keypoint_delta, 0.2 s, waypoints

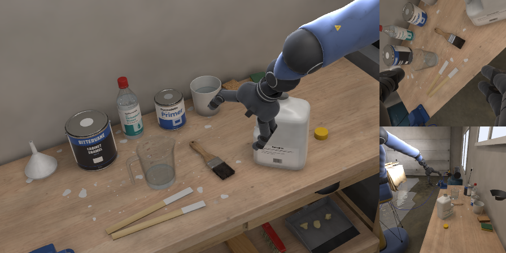R 40 841 1018, -39 82 42, 74 55 -40, 133, tips 0 -78 176, 15 77 178, -15 77 178. Camera 1174, -6 64 77, 99 10 0

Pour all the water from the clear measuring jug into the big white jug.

R467527494470481472506486559t500500500i500500500m500500500
